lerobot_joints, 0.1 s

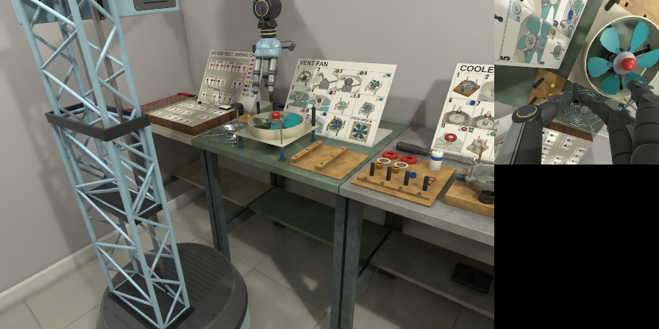R joints -18 66 -39 118 84 35 77, 557 -154 1003, -4 -2 -100, -95 -31 4, 9, tips 0 -18 175, 30 95 176, 0 14 178, -30 94 176. Torso joints 845. Camera -541 -923 1322, 68 58 -45, 61 -79 -8
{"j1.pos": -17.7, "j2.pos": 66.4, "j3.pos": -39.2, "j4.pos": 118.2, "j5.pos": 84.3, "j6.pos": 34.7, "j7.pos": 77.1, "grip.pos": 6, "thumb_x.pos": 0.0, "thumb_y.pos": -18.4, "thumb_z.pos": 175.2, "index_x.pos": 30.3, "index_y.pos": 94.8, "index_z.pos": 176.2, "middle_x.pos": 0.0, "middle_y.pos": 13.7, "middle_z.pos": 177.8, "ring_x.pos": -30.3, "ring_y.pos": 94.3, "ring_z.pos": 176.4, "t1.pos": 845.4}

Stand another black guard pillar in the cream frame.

{"j1.pos": -16.2, "j2.pos": 68.8, "j3.pos": -37.0, "j4.pos": 116.6, "j5.pos": 87.3, "j6.pos": 33.3, "j7.pos": 74.9, "grip.pos": 0, "thumb_x.pos": 0.0, "thumb_y.pos": -11.9, "thumb_z.pos": 172.6, "index_x.pos": 30.3, "index_y.pos": 94.6, "index_z.pos": 176.3, "middle_x.pos": 0.0, "middle_y.pos": 2.6, "middle_z.pos": 173.5, "ring_x.pos": -30.3, "ring_y.pos": 94.0, "ring_z.pos": 176.5, "t1.pos": 845.3}
